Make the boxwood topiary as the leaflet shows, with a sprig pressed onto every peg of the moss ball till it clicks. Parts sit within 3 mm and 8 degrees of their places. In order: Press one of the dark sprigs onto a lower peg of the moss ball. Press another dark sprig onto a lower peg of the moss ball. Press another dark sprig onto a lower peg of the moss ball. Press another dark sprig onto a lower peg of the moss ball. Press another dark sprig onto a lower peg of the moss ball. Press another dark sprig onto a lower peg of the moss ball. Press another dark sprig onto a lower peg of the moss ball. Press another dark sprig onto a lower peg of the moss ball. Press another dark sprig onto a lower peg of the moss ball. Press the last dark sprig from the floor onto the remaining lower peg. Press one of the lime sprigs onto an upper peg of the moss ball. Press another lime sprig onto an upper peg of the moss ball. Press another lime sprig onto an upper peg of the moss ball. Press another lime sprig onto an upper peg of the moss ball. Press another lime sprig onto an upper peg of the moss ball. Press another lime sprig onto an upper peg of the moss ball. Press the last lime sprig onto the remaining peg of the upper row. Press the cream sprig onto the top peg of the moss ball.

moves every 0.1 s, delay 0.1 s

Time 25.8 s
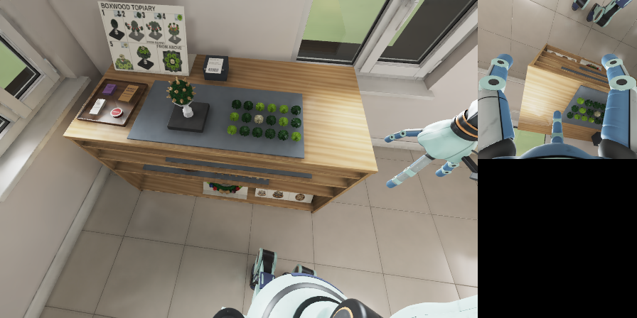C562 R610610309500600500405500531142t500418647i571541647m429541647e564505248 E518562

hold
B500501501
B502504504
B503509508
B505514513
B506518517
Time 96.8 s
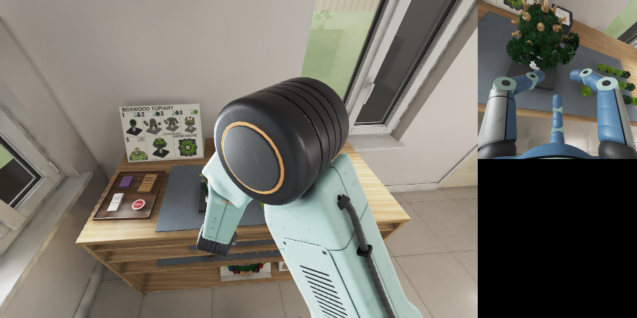C542 R491640358502557582598514488048t500468647i528516647m473516647e515521289 E480542

R534500508484501508500
R535500509484502507500
R537501510484502507500
R539501512484502506500t500499500i500501500
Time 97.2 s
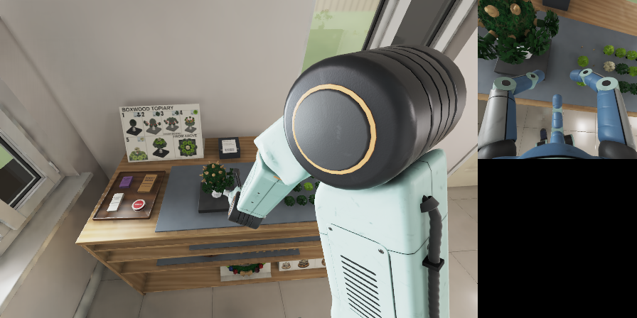C542 R505640361496574567596522481048t500468647i528516647m472516647e530516286 E480542

R541503513483502504500
R535503512485501503500
R526503509489500502500
R519504506492500500500
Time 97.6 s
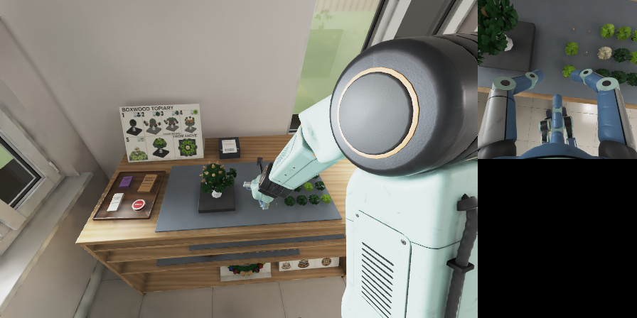C542 R521641366492587549594523474049t500467647i528517647m472516647e537515288 E480542

R515504505494500499500
R514503504494501499500
R514503505494501500500
R518504507492500500500i501500500m499500500
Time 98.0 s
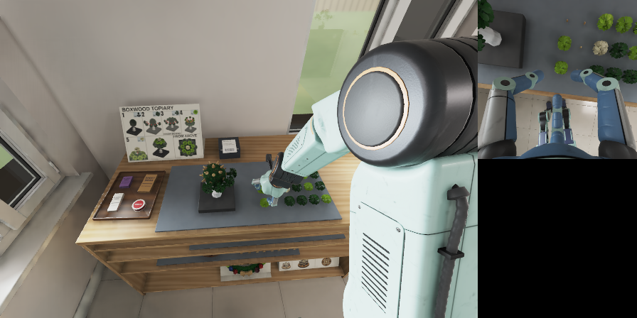C542 R527643368492591540594521472049t500467647i528517647m472516647e539516291 E480542

R527507512488498499500
R535511516485498497500
R538514518483498496500
R535517517484497495500t500499500m499501500
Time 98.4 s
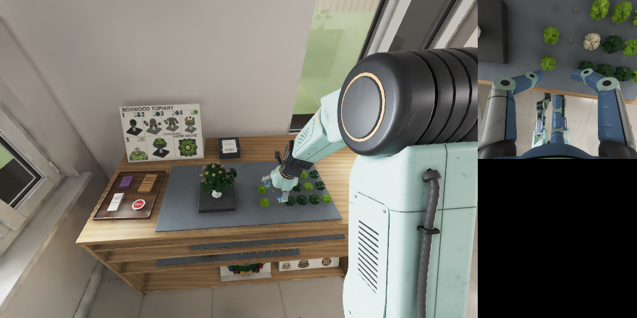C542 R540647373493597522595513471050t500467647i529517647m471516647e544523302 E480542

R532522516486497495500
R527526513489498495500
R517527509493498496500
R509525505496499498500
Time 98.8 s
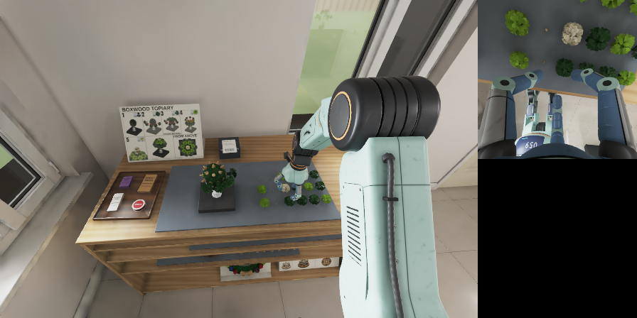C542 R553657378499600502596502473051t500466647i529517647m470517647e547535316 E480542

R504520502
R501514501
R500506500
R500502500
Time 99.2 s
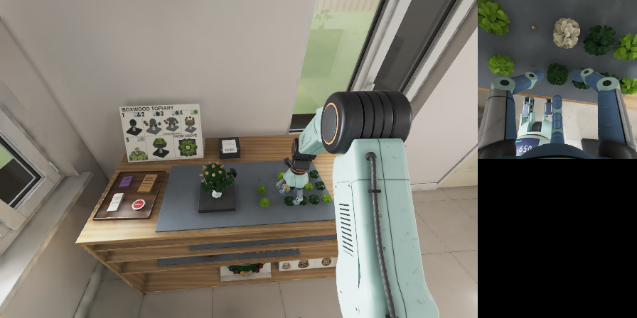C542 R555664379500600500597500474051t500466647i529517647m470517647e548539319 E480542

R500500500
hold
R500502500
R500506499
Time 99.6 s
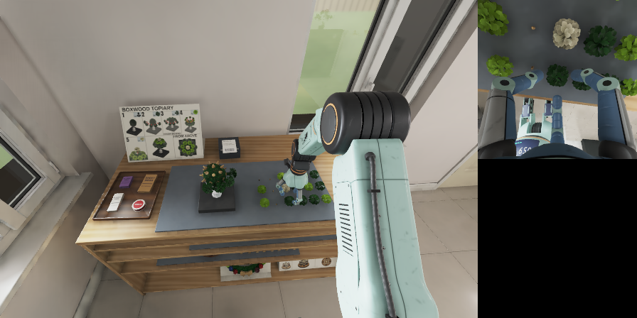C542 R555665379500600500597500474051t500466647i529517647m470517647e548539320 E480542

R500510498
R500513499
R500513500
R500511500
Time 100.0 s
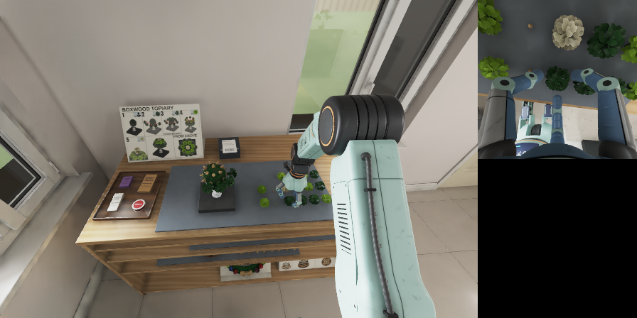C542 R555670379500600500597500474051t500466647i529517647m470517647e548542322 E480542

R500510500
R500507500
R500504500
hold
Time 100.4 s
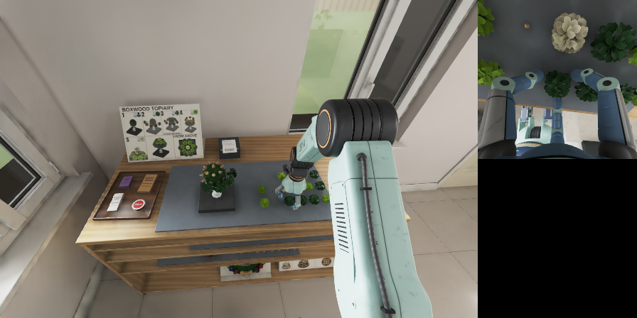C542 R555673379500600500597500474051t500466647i529517647m470517647e548544323 E480542

hold
Rt500505500i495497500m504498500
hold
Rt500505500i495497500m504498500
Rt500505500i495497500m504497500
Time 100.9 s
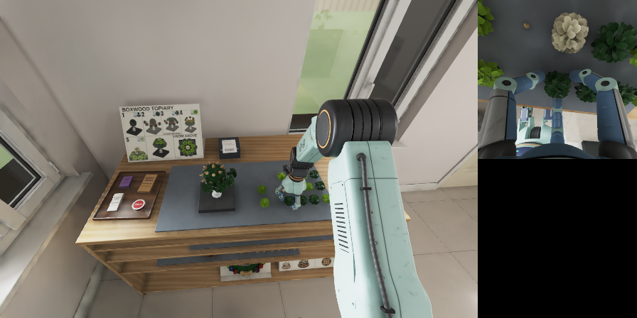C542 R555673379500600500597500474043t500471647i525514647m473516647e548544323 E480542

Rt500505500i495497500m504497500
Rt500505500i495497500m504497500
Rt500501499i498499499m502499499
Rt500504498i494496497m506497498
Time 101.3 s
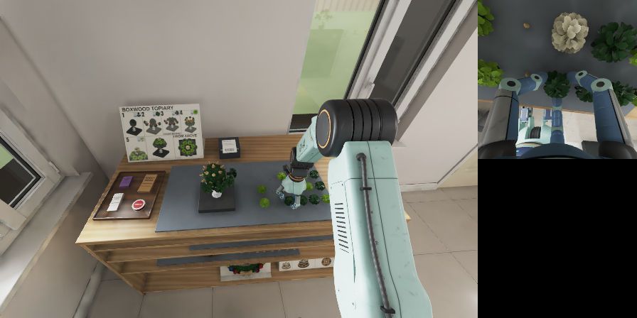C542 R555673379500600500597500474036t500475647i521512648m476514647e548544323 E480542

Rt500507497i490494495m509495496
Ri491495496
hold
hold
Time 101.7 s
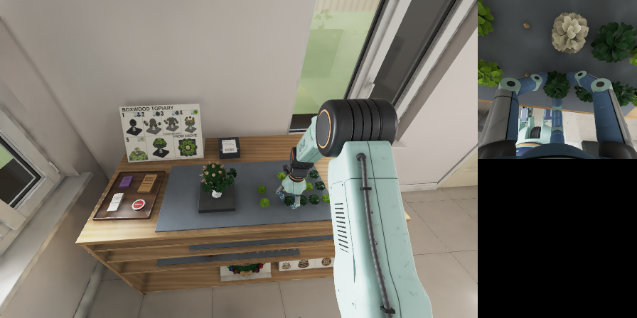C542 R555673379500600500597500474034t500475646i521512647m477513646e548544323 E480542

R500496500t500508497i489494495m511495496
R500493500t500514494i482490490m518490491
R500492500t500519491i476486486m524487487
R499491500
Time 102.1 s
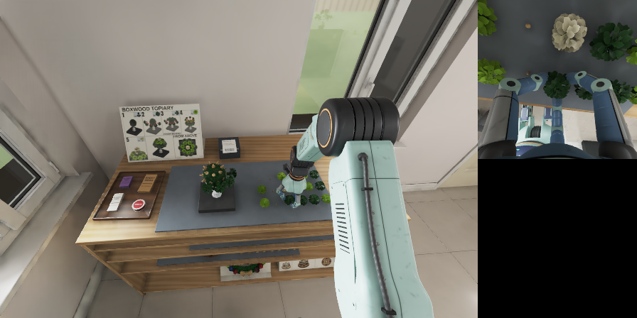C542 R555671379500600500597500474033t500476646i520512646m477513646e548542322 E480542

R497484500501500500500
R493474499502499501500t500518492
R487466497505499502500
R480463495509498503500
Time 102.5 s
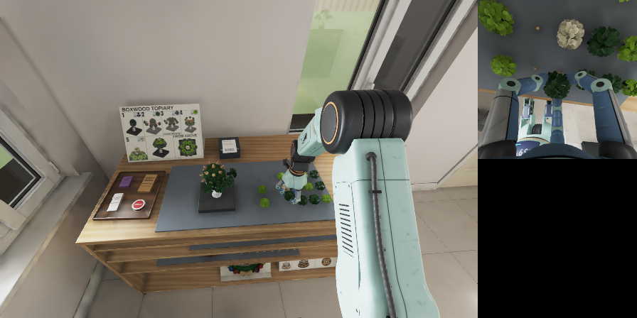C542 R551660378499600504597502475033t500476646i520512646m477513646e547535316 E480542

R474463494512498504500
R471466493513498504500
R469467493514497504500
R468470492515497503500
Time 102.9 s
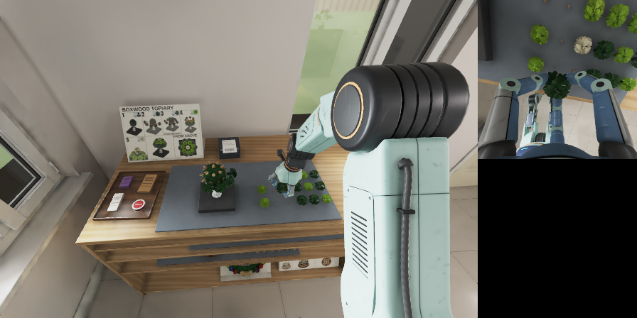C542 R539645376493597524597512480033t500476646i520512646m477513646e543522301 E480542

R465472492517497503500
R463474491518497502500
R462476492518497501500
R461479493517497501500
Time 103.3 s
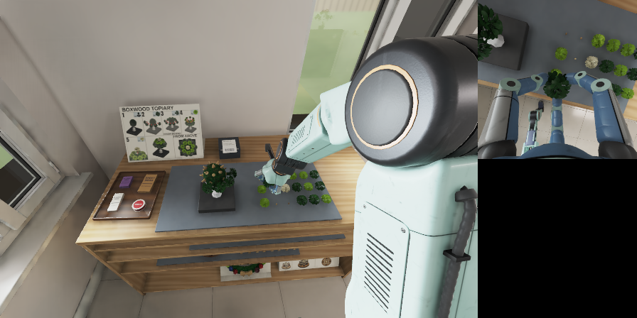C542 R523633373489587548598519488032t500476646i520512646m477513646e539514286 E480542

R465483494515497500500
R470485495513498498500
R470486495512498498500
R465487494514498497500
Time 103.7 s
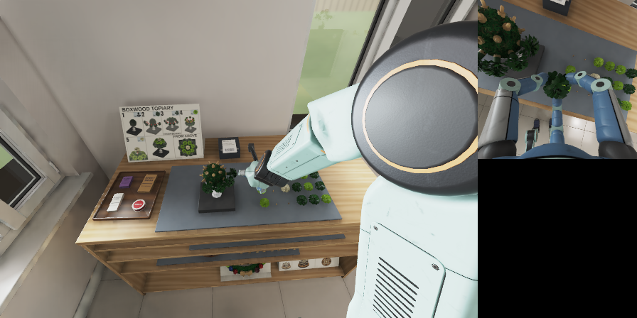C542 R510626371489576565598519496032t500476646i520512646m477513646e536512279 E480542

R458487494516498495500
R456489493517499493500
R457491493517500492500
R459494494516501491500
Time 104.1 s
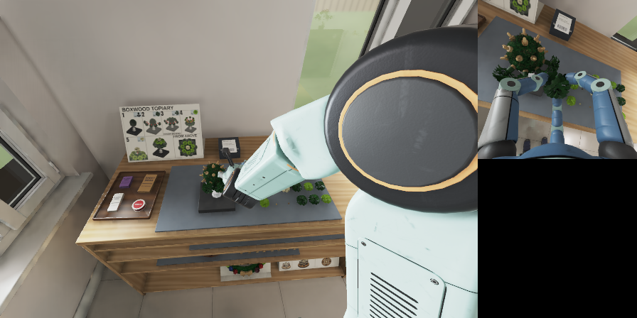C542 R492621369494558581600509501032t500476646i520512646m477513646e528513280 E480542

R461497496515502489500
R463499497514504489500
R466500497513506489500
R468502497513508489500
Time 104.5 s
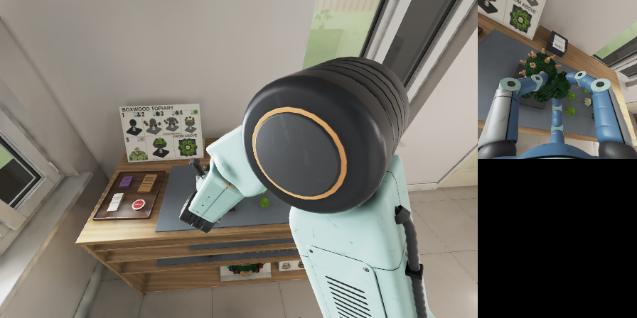C542 R476619367508540591600493495032t500476646i520512646m477513646e511521285 E480542

R470505497512509490500
R472507498512511491500
R474508498511512491500
R476510499510513493500
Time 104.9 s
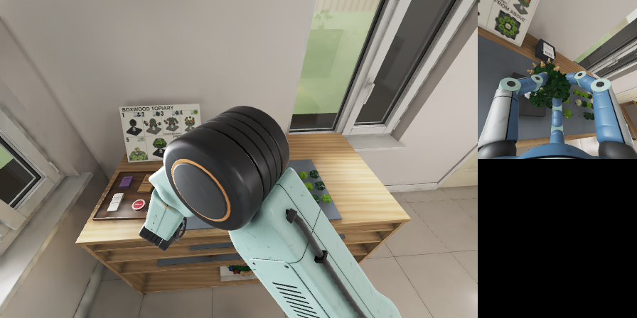C542 R464621366527522594595481477032t500476646i520511646m477513646e492536288 E480542

R477512500510514494500
R479513501510515496500
R480514502510516498500
R482514502509516500500
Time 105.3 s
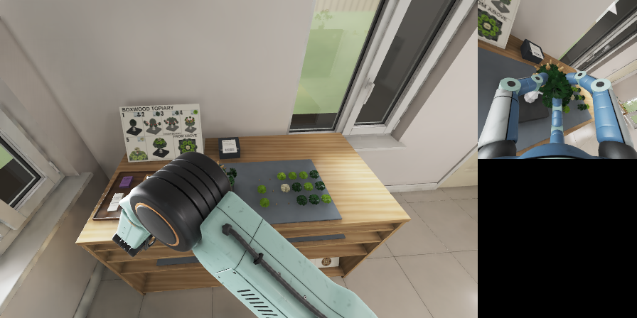C542 R456626366549507587586480453032t500476646i520511646m478513646e477556291 E480542

R485515502508516502500
R487518503507516504500
R490520504506515506500
R494519505506513507500
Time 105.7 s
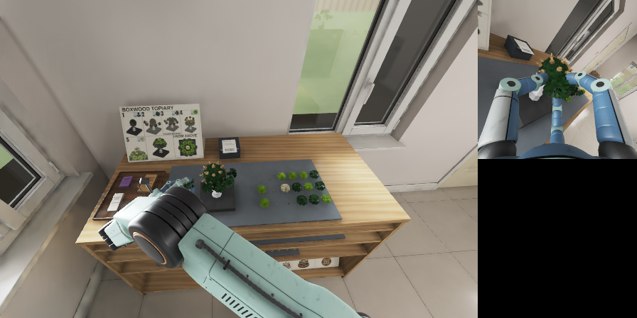C542 R450634367569502573572490432032t500476646i520511646m478513646e469578293 E480542

R498518506505510506500
R502514506503506504500
R505511507502503503500
R504506505
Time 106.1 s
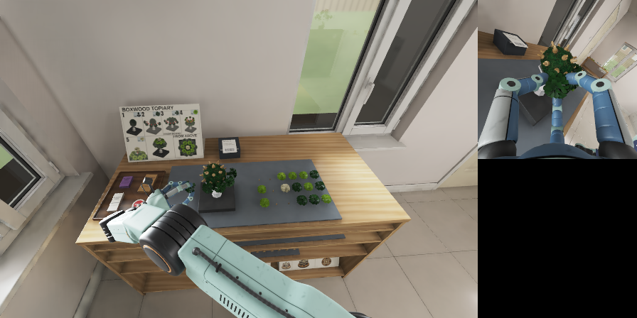C542 R451640369576504564564499424032t500476646i520511646m478513646e468590296 E480542

hold
hold
hold
hold
R501500500500499500500
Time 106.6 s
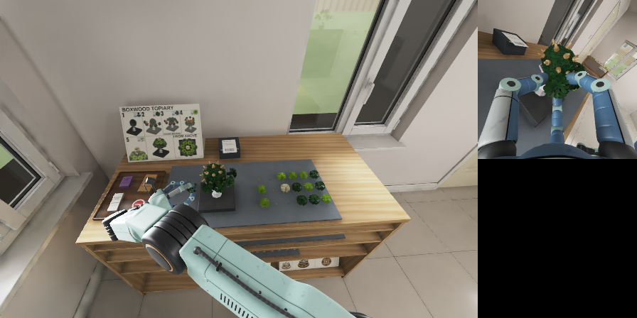C542 R451641370576504565565500424032t500476646i520511646m478513646e468591296 E480542

R503499500500498500500
R505498500501498500500
R505498501
R505500503
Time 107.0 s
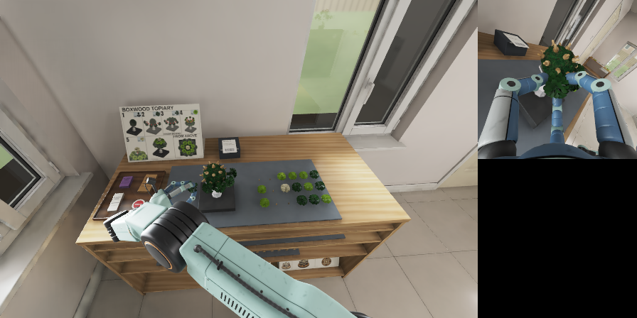C542 R453640370575503566566500425032t500476646i520511646m478513646e469587296 E480542

R504500504
R504500504
R504500503
R504500503
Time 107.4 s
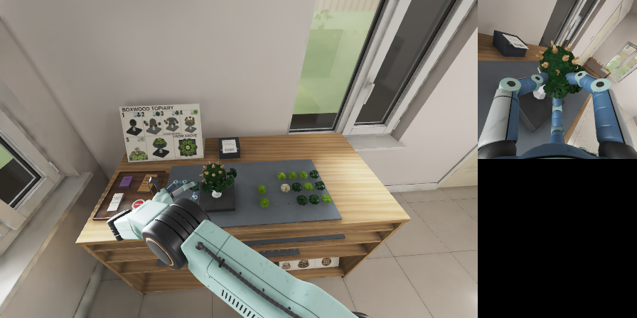C542 R455640371575503566566500425032t500476646i520511646m478513646e469586297 E480542

R503500503
R503500503
hold
R501500501
